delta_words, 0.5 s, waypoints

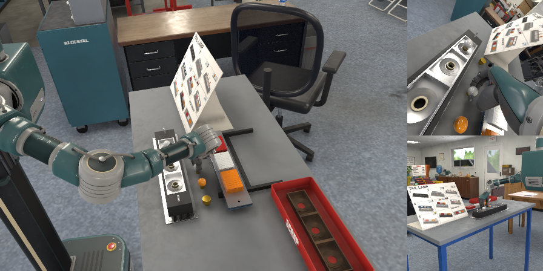R -61 793 837, 0 100 -1, -22 1 98, 19, tips 15 31 123, 24 65 125, 6 64 125, -10 40 63, -21 39 56. Base. Camera 828, -3 62 79, 100 5 0

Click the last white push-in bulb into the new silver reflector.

R up 40 tipaway 0 close 15t502520493i498488496m499488496r500501494l500501496 B500500500
